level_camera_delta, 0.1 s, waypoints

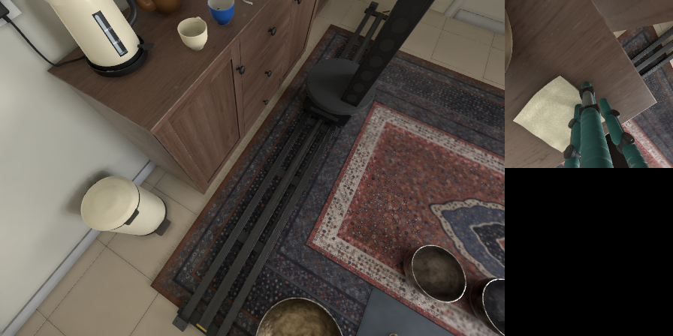R 313 477 1473, 0 100 0, 47 0 88, 35. Base. Camera 1297, 0 93 37, 100 0 0

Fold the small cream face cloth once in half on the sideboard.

R500504501500500500500
